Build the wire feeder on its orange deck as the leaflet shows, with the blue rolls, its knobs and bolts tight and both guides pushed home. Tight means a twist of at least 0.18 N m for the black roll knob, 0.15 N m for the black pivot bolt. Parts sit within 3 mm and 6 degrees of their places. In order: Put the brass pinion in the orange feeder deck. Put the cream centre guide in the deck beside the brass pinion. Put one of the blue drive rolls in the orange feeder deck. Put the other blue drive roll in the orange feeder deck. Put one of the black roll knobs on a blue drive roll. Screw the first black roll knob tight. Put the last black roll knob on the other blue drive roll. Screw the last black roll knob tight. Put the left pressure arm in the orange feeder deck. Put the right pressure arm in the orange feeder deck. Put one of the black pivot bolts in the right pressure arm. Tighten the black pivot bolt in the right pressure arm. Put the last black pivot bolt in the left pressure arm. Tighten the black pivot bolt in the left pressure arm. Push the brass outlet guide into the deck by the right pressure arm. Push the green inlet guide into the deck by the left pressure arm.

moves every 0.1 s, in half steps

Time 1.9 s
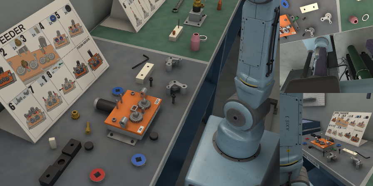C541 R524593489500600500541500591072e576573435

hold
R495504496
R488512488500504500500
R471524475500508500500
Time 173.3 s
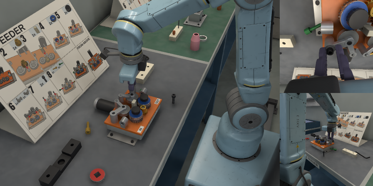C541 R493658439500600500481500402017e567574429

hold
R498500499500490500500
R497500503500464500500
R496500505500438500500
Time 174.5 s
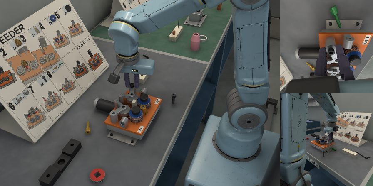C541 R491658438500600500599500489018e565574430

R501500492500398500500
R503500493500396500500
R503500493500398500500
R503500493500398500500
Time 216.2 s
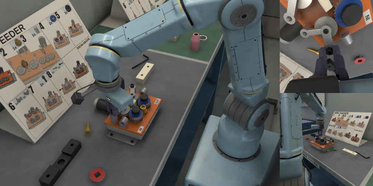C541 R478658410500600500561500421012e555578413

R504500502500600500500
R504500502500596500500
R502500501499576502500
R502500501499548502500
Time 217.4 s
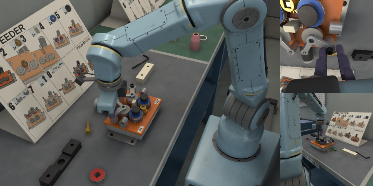C541 R479658410501600500491500400018e555578411

R495500502499428502500
R494500500500410500500
R494500498500400500500
R493502497500396500500
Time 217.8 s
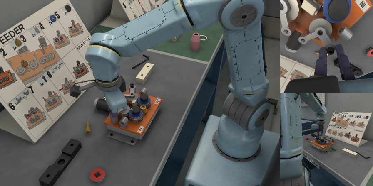C541 R478658410500600500551500414018e554578413

R495500496500394500500
R496500494500394500500
R497500492500394500500
R497500492501394498500
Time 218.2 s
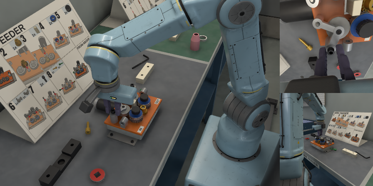C541 R477658409500600500597500477018e553578415

R499500491501394498500
R501500492500392500500
R503500493500394500500
R505500493500394500500
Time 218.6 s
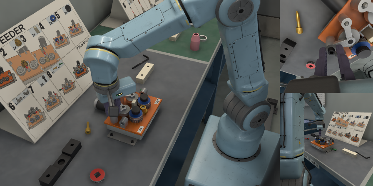C541 R477658408500600500584500554018e553578417

R507500494500394500500
R508500497500396500500
R505500498500400500500
R507500499500400500500
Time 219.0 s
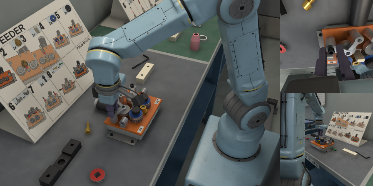C541 R479658407500600500521500598018e554577419

R509500499500400500500e506498502
R507500503500398500500
R506500502500398500500
R507500505500398500500
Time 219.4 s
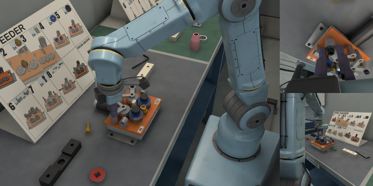C541 R480658407500600500447500585018e555577421

R507500505500400500500
R504500506500400500500
R501500507500400500500
R501500507500402500500
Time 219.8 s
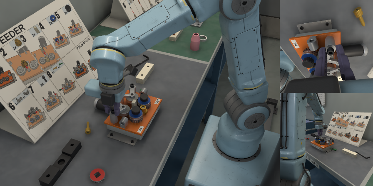C541 R481658408500600500404500526018e555576423

R501500507500402500500
R499500508500402500500
R497500507498404499500
R496500505498406499500
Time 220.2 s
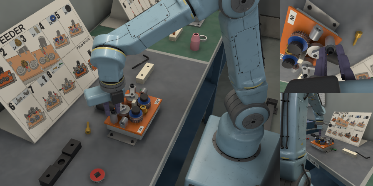C541 R481658410500600500411501455018e555576425

R497500503500422500500
R496500500499448502500
R496500500500472500482
R498500499500490500500
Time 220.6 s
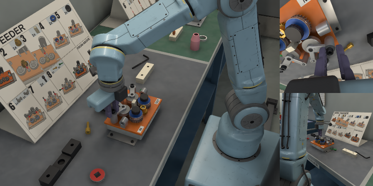C541 R480658410500600500437500422017e554576426

hold
hold
hold
hold
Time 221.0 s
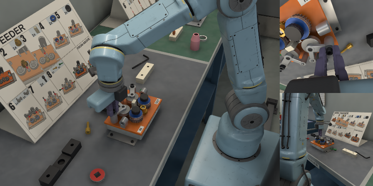C541 R480658410500600500438500422012e554576426

R500500500500516500500
R501500498500542500500
R502500496500568500500
R502500494500588500500
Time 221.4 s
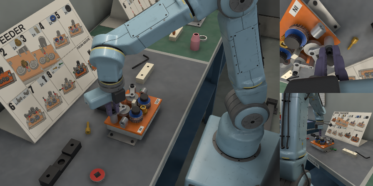C541 R481658410500600500413500450012e555576425

R500500494500598500500
R500500494500602500500
R499500493500602500500e502500486
R498500495500600500500
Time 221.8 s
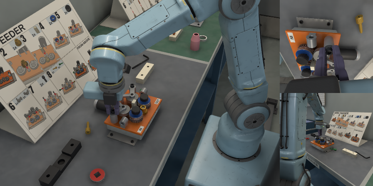C541 R481658408500600500403500524012e555576423

R498500495500602500500
R496500494500600500500
R495500496500602500500
R495500496500602500500
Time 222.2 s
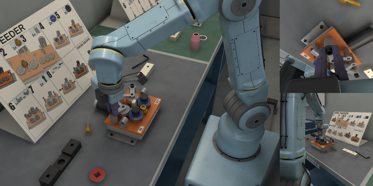C541 R480658408500600500446500584012e555577421

R494500498500602500500
R494502500500602500500
R494502500500602500500
R494502500500602500500
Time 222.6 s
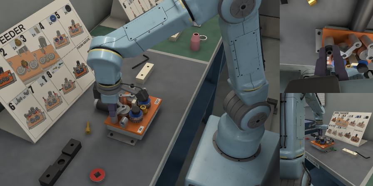C541 R479658407500600500519500598012e554577420

R495502502500600500500
R495502502500602500500
R497502503500602500500
R497502503500602500500
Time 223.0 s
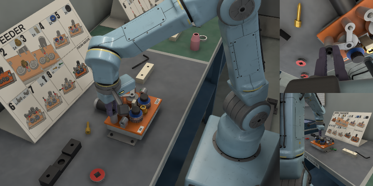C541 R478658408500600500582500557012e554577418

R497502503500602500500e498502484
R498502506500606500500
R498502504500604500500
R500502504500606500500
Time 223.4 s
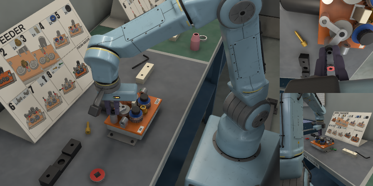C541 R478658409500600500598500482012e554577415

R500502504500608500500
R502502505500606500500
R503502503499608502500
R503502503499606502500
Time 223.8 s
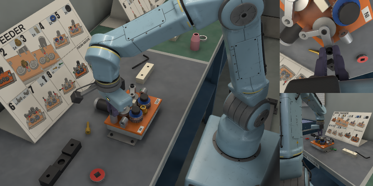C541 R479658410500600500555500417012e554577413

R504502502500602500500
R504502502500598500500
R503502499500580500500e504502484
R503502499500552500500
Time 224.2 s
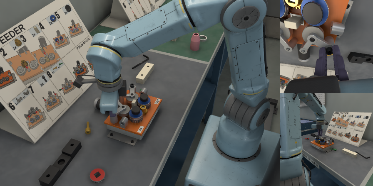C541 R479658410500600500494500400012e555578411

R500502500500528500500
R500502500500510500500
hold
hold
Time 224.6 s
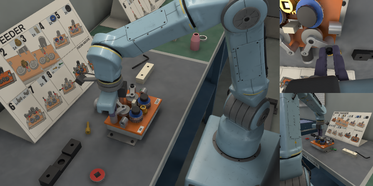C541 R480658410500600500486500401012e556578410

R498502499500500500514
R498502499500500500506
hold
hold
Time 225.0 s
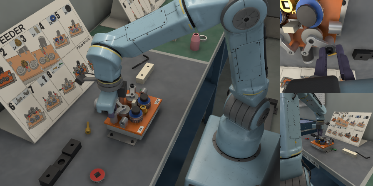C541 R479658410500600500485500401018e555578410

hold
hold
R500502500500482500500
R497502501500456500500
R495502502500430500500
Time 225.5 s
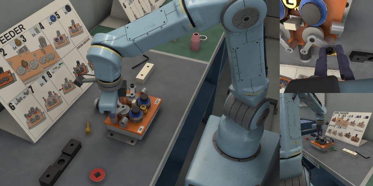C541 R479658410500600500500500400018e555578411

R493502501500408500500
R494502500500398500500
R493502497500394500500
R495502496500394500500
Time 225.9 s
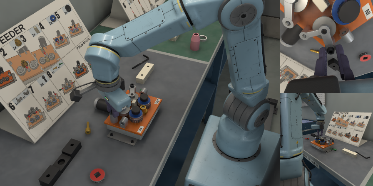C541 R478658410500600500567500426018e554578413

R496502494500396500500
R496502494500394500500
R498502495501394498500
R500502494500394500500
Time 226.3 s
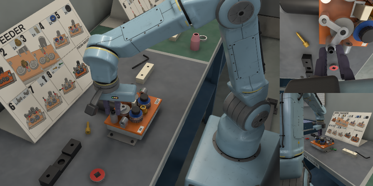C541 R477658409500600500600500496018e553578416

R501502492500396500500
R503502493500394500500
R502502494500394500500
R505502493500396500500
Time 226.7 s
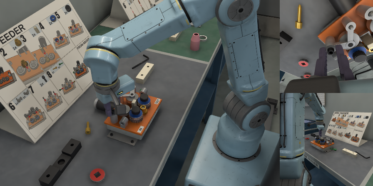C541 R478658407500600500573500568018e553577418

R506502496500396500500
R508502497500394500500
R508502497500396500500
R507502499500398500500
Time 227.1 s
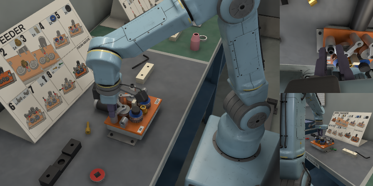C541 R479658407500600500503500600018e554577420

R507502503500400500500
R507502503499398502500
R507502505500400500500e508498501
R504502506500400500500
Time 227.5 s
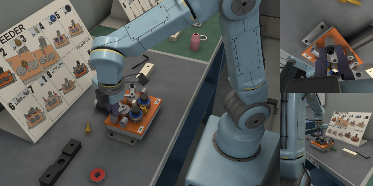C541 R481658407500600500433500574018e555577421

R503502503500400500500
R503502508500400500500
R503502508500400500500
R501502509500398500500
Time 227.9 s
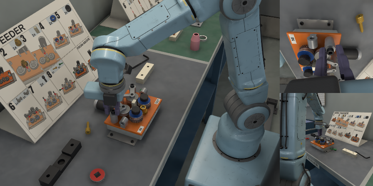C541 R481658408500600500400500508018e555576423

R499502508500402500500
R499502508500402500500
R497502507500406500500
R496502505500430500500
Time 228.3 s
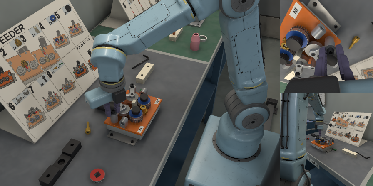C541 R481658410500600500420500440018e555576425

R495502502500456500482
R496502500500480500500
hold
hold
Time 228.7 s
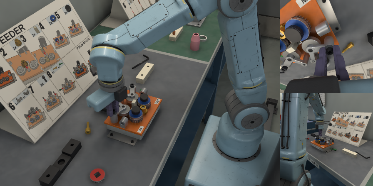C541 R480658410500600500435500424012e555576425

R498502499500502500500
R498502499500522500500
R501502498500552500500
R500502496500578500500
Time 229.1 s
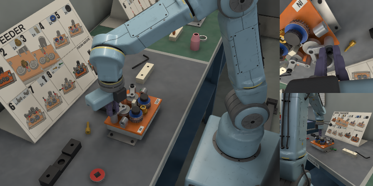C541 R481658410500600500422500437012e555576425

R500502496500592500500
R500502494500600500500
R499502493500602500500
R499502493500604500500
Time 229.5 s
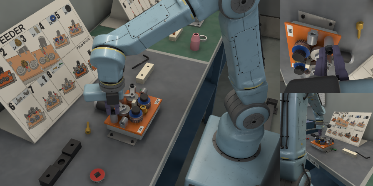C541 R481658409500600500400500504012e555576424

R496502494500602500500
R496502494500602500500
R495502496500602500500
R495502496500604500500
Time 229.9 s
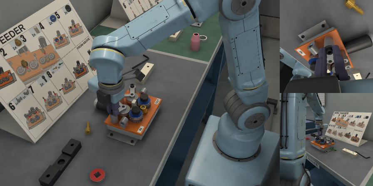C541 R480658408500600500430500571012e555577422

R493502497500602500500e496502483
R493502497500602500500
R492502499500602500500
R494502500500604500500
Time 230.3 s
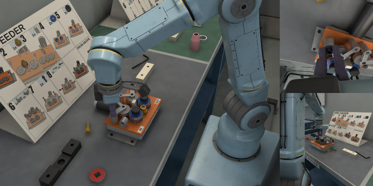C541 R479658407500600500498500600012e554577419

R493502501500604500500
R493504501500606500500
R495504502500606500500
R494504504500606500500
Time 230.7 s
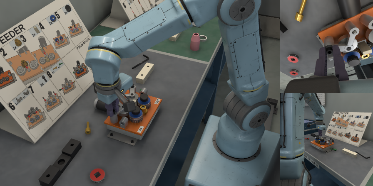C541 R478658408500600500569500572012e554577418

R496504505500606500500
R496504505500606500500
R498504504500606500500
R498504504500606500500
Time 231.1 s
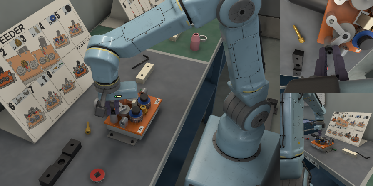C541 R478658409500600500600500501012e553578416

R500504504500606500500
R500504504500608500500
R501504503500606500500e505500483
R503504503499608502500
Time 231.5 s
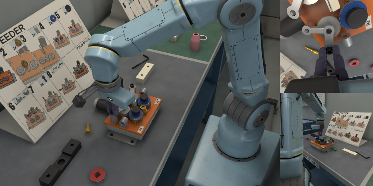C541 R478658410501600500571500430012e554578414

R504504502500606500500
R504504502500600500500
R504504502500592500500
R503504499500568500500
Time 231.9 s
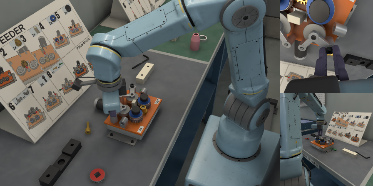C541 R479658410500600500504500400012e555578411

R501504498500540500500
R500504500500518500500
hold
hold
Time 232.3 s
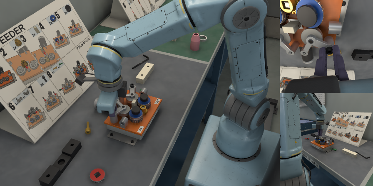C541 R479658410500600500486500401012e556578411

R500500500
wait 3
R500500500500500500514
R500500500500500500506
hold
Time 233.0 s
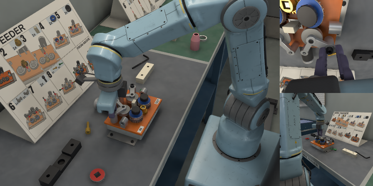C541 R479658410500600500486500401018e556578411

hold
R498500499500488500500
R497502503500462500500
R495502502500436500500
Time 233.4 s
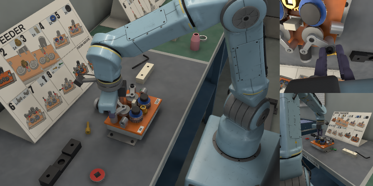C541 R479658411500600500498500400018e555578411

R494502500500412500500
R493502497500400500500
R494502498500400500500
R495502496500400500500
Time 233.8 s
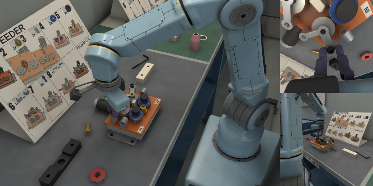C541 R478658410500600500563500423018e554578414

R493502495500396500500
R496502494500394500500
R499502493500394500500
R500502494500394500500
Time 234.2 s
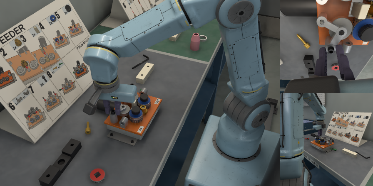C541 R477658409500600500600500490018e553578416

R500502494500392500500
R501502492500394500500
R503502493500394500500
R505502493500394500500
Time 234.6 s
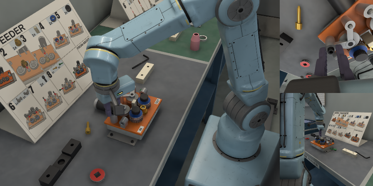C541 R478658407500600500575500566018e553577418

R506502496500398500500
R505502498500398500500
R507502499500398500500
R509502499500396500500
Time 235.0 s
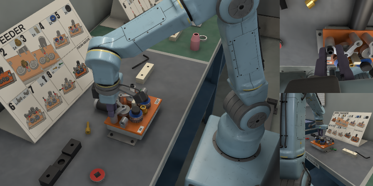C541 R479658407500600500509500600018e553577420

R509502499500396500500
R508504501500398500500
R505504504500400500500
R506502507500398500500
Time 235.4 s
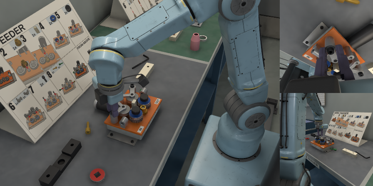C541 R480658407500600500437500578018e555576422

R504502506500398500500
R504502506500400500500e504498502
R501502507500404500500
R501504509500404500500
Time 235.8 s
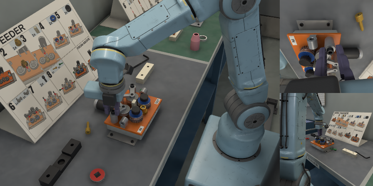C541 R481658408500600500401500513018e555576423

R501504509500402500500
R500504511500402500500
R496504509500410500500
R496502505500434500500
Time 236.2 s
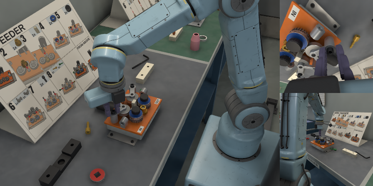C541 R481658410500600500417500445018e555576425

R495502502500460500482
R496502500500484500500
hold
R498502499500500500500
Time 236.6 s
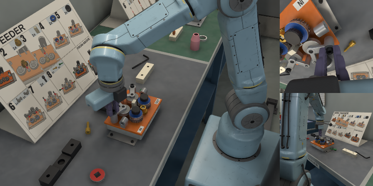C541 R480658410500600500428500431012e555576425

R498502499500506500500
R499502497500532500500
R500502496500562500500
R500502496500586500500
